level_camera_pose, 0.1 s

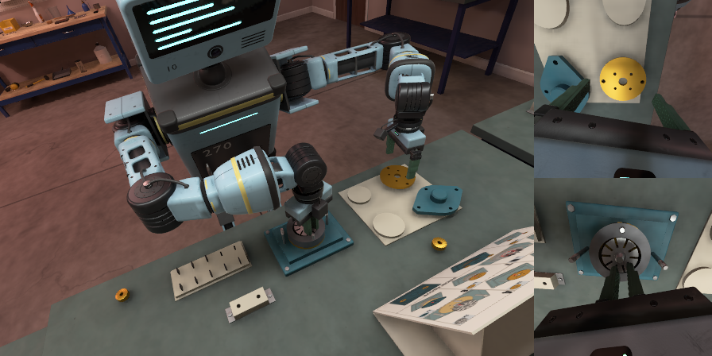R 15 598 457, 0 100 0, 76 0 65, 15. L 297 598 661, 0 100 0, -17 0 99, 110. Base. Camera 676, -11 67 74, 99 16 0
R504650364500600500576500565015 L574649415500600500483500599110 B500500500

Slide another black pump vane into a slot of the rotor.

R504647364500600500576500565015
